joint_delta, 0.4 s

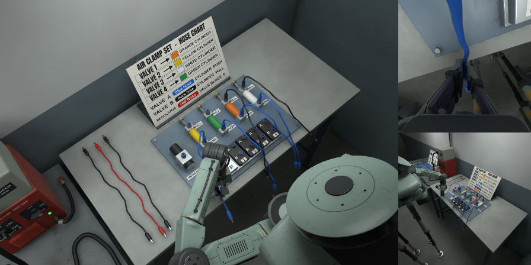R joints -80 110 74 140 -122 -95 -36, 472 44 910, -19 9 -98, -44 -90 0, 5. Torso joints 618. Base. Camera 134 390 2236, 38 -31 -87, -69 -72 -5

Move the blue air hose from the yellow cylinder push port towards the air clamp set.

R523489534530520523450501 B500500500
